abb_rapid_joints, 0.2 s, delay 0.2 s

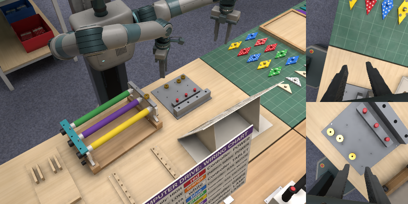R joints 124 -6 -99 106 -60 70 57, 379 162 987, 0 0 -100, 72 -69 0, 38. L joints 121 83 -89 117 110 -116 -21, 397 499 1059, 0 0 -100, 87 50 0, 45. Torso joints 601. Base. Camera 1224 -318 1902, -58 28 -76, 49 87 -6
T_ROB_R: MoveAbsJ [123.6,-6.3,-99.3,105.6,-59.7,70.4,57.4], vmax, fine, tool0;
T_ROB_R: g_MoveTo 38.1;
T_ROB_L: MoveAbsJ [121.3,82.6,-88.9,117.2,109.6,-116.3,-20.9], vmax, fine, tool0;
T_ROB_L: g_MoveTo 45.3;
Set_torso [600.5];
Set_base [0.0,0.0,0.0];

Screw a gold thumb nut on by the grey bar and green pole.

T_ROB_R: MoveAbsJ [119.2,-8.6,-99.0,105.8,-64.7,70.1,41.6], vmax, fine, tool0;
T_ROB_L: MoveAbsJ [121.2,82.6,-88.9,117.3,109.5,-116.2,-20.9], vmax, fine, tool0;
Set_torso [601.6];
